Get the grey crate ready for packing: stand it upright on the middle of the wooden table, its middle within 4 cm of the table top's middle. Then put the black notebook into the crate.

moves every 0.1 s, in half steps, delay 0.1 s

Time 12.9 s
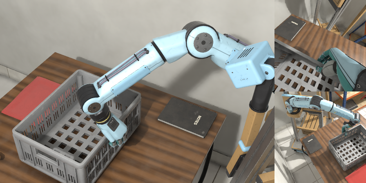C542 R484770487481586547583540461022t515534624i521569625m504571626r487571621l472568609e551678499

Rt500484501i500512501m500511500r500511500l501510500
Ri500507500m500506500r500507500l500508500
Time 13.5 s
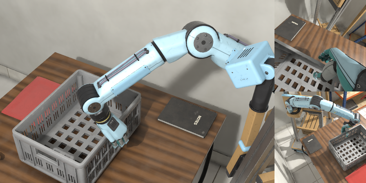C542 R484769487481586547583540461051t515515625i521581626m504580625r487581621l473582609e551677499

R506410501498504500500
R515388504498510500500t500498500i499500500m500501500l500501500
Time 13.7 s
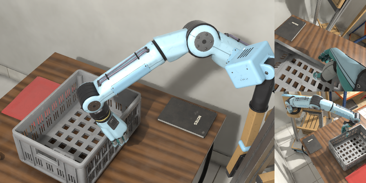C542 R484763487481586547583540460050t515515625i521580626m504580625r487581621l473582609e553675499

R531392515496522501500m500501500
R548416525494534501500r500501500l500502500
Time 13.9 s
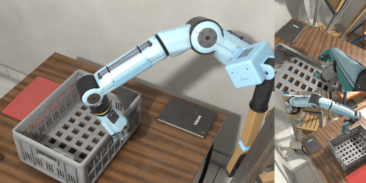C542 R485756487482587547581540458051t515514625i521580626m504580625r487581621l473582609e556670500

R564456534494542501500i500502500m500501500
R573488537492546501500t500499500r500502500
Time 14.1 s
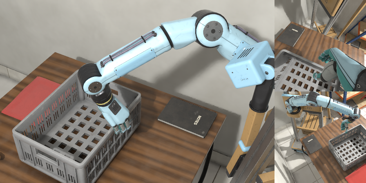C542 R489750489486587547577539450052t515513625i521580626m504581625r487581621l473583609e560665503

R577514541492548501500t500498500m500502500l500501500
R578528543492550503500i500501500l500501500
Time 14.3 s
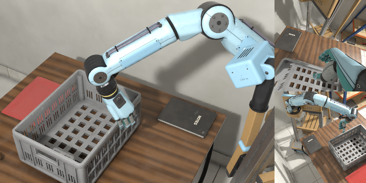C542 R495749492491588547570539440054t515513625i521582626m504581625r487582621l473584609e564661507

R579536542492550503500t500498500i500502500m500502500r500502500l500502500e551456543
R579540542493550505500
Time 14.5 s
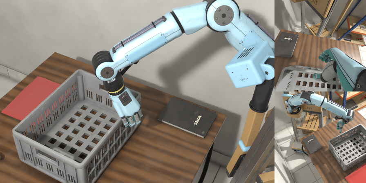C542 R501752496497589546560538430056t515512625i521582626m504582625r487582621l473585609e568657511

R579542542493548505500t500498500i500502500m500502500r500502500l500502500
R580544544493548505500r500502500
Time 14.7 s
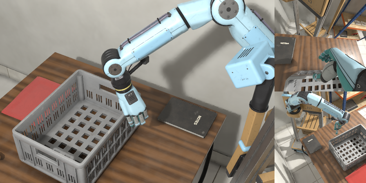C542 R509756500503590543547537420058t515511625i521583626m504583625r487584621l473586609e572654514

R580544544493548505500t500497500i500502500m500502500l500502500
R582544544495548505500r500502500
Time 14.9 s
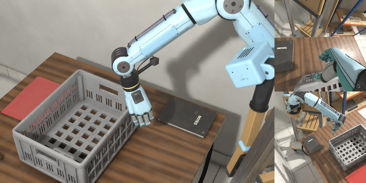C542 R514759503506591542538536415059t515510625i521584626m504584625r487585621l473587609e576651517

R581542542495548507500i500502500m500502500l500501500
R581544542495548507500t500498500i500502500m500502500r500502500l500501500
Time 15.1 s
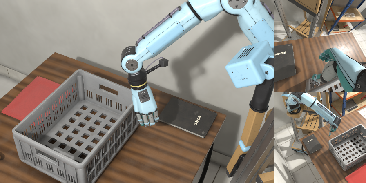C542 R520763506511591539526536410062t515508625i521585626m504585625r487586621l473589609e580649520

R579544542495548507500i500502500m500502500l500501500
R580544544495548507500t500497500i500502500m500502500r500503500l500502500
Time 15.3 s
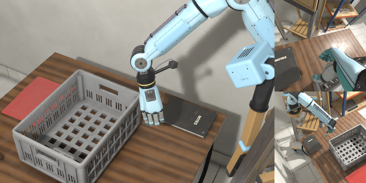C542 R527767509514592536513535407064t515507625i521586626m504586625r487587621l472589609e585647523

R582544544497548509500i500502500m500502500
R582544544497548509500t500497500i500502500m500502500l500502499e549482529
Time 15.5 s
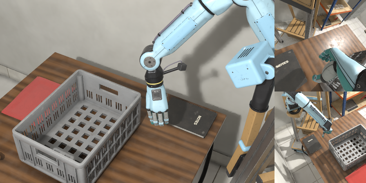C542 R533770513517593533500534406066t515506625i521587626m504587625r487588621l473590609e589646526

R581544542497548509500m500502500r500501500
R581544542497548509500i500502500m500502500r500502500
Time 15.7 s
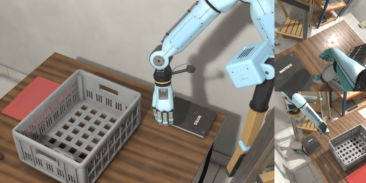C542 R540774516519593530486533407069t515505625i521589626m504588625r487589621l473589609e592644528

R579552540499546508500l499504499
R573562537499542508500
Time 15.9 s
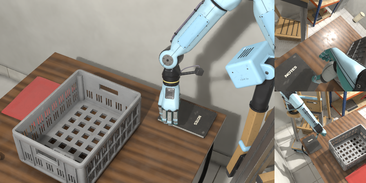C542 R546778520520594527473532409071t515504625i521590626m504590625r487590621l473589609e596644532

R551566526499530506500
R528562514
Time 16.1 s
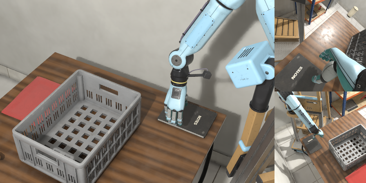C542 R553785523522595524460531414071t515504625i521590626m504590625r487591621l472592608e598646536

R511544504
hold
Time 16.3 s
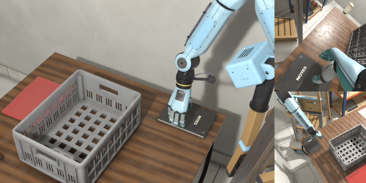C542 R554789524522595523457530415071t515504625i521590626m504590625r487591621l472592608e596648540

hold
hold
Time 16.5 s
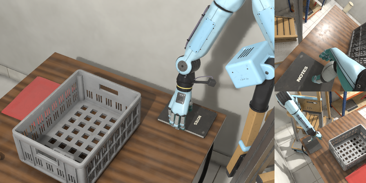C542 R554790524522595523457530415071t515504625i521590626m504590625r487591621l472592608e596649540

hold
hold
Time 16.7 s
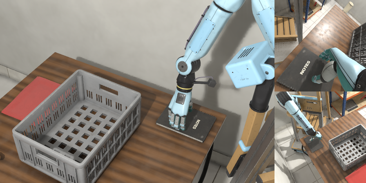C542 R554790524521595523458530415071t515504625i521590626m504590625r487591621l472592608e596649540

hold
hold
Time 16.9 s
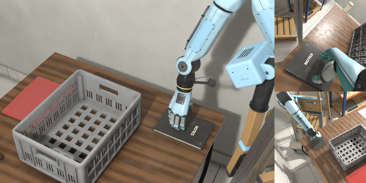C542 R554790524521595523458530415071t515504625i521590626m504590625r487591621l472592608e596649540

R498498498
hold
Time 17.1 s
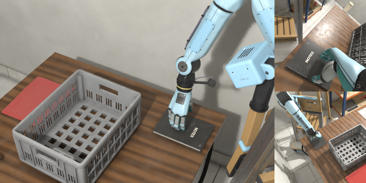C542 R554790524521595523458530415071t515504625i521590626m504590625r487591621l472592608e596649540

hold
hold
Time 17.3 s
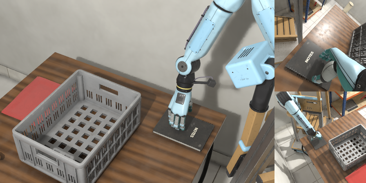C542 R554790524521595523458530415071t515504625i521590626m504590625r487591621l472592608e596649540

hold
R495500479
R487504457
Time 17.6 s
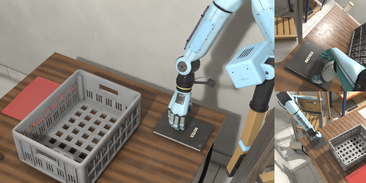C542 R554790524521595523458530415071t515504625i521590626m504590625r487591621l472592608e595649540

R478508426
R472512411
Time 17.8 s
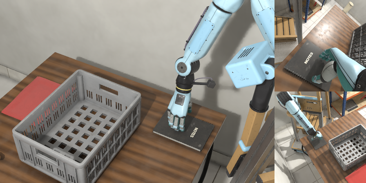C542 R552791519521595523458530415071t515504625i521590626m504590625r487591621l472592608e593650538

R475522419
R485532444
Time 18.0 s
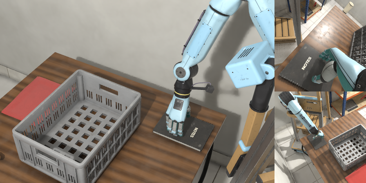C542 R550792513521595523458530415071t515504625i521590626m504590625r487591621l472592608e589650535

R502530486
R518518524
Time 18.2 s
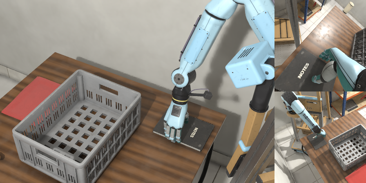C542 R549795509522595523458530415071t515504625i521590626m504590625r487591621l472592608e586653535

R533506556
R542500574500500500500
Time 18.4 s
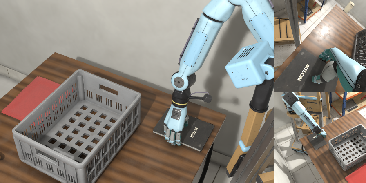C542 R550796511522595523458530415072t515504625i521591626m504591625r487591621l472592608e587653538

R548500586e545496542
R550498589e549496541
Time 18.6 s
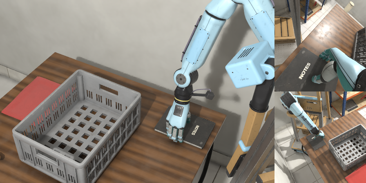C542 R553796517521595523458530415072t515504625i521591625m504591625r487591621l472592608e591653542

R550498589i500499500
R550498587
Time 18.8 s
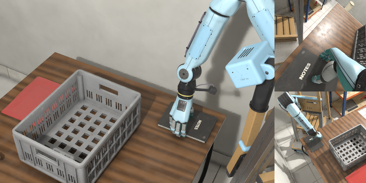C542 R557796524521595523458530415072t515504625i521591626m504591625r487591621l472592608e595653545

R545498582
R539500571
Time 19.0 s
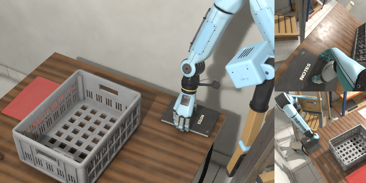C542 R562796533521595523458530415072t515504625i521591625m504591625r487591621l472592608e599653548

R531500554m500498500
R522498537
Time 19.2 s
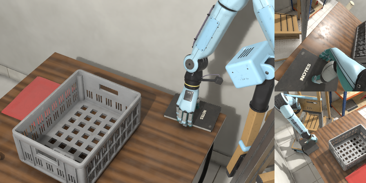C542 R565796538521595523457530415072t514504625i521590625m504591625r487591621l472592608e602653551

R511498520
hold
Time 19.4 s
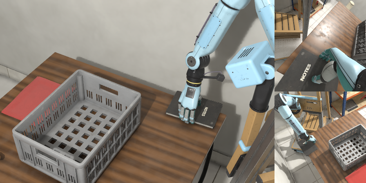C542 R566796540521595523458530415072t514504625i521590625m504591625r487591621l472592608e604653552

hold
hold
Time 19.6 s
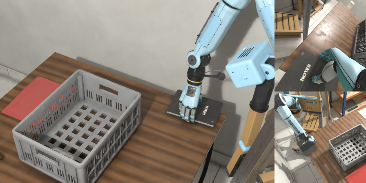C542 R566796541522595523458530415072t514504625i521590625m504591625r487591621l472592608e604653552

R502498500m501498500
hold
R499486496500502500500
R496464488502504500500m500498500
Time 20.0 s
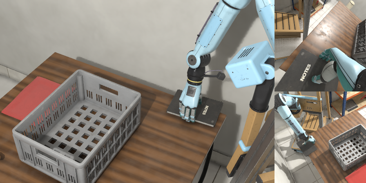C542 R566796541522595523458530415072t514504625i521590625m505591625r487591621l472592608e604653551

R494454489502512500500t501499500m499499500r500498500l500499500
R495458497506526497500t501504500i500497500m499499500r500499500l500499500
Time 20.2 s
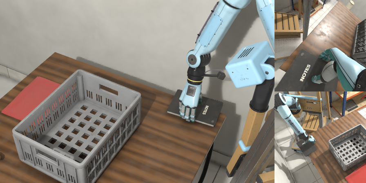C542 R566792540522595523456531416071t515504625i521590625m504589625r487591621l472592608e605650549

R499476508506540497500t501509500i500495500m500498500
R502486516507548495500t500500499i501500500m500501500
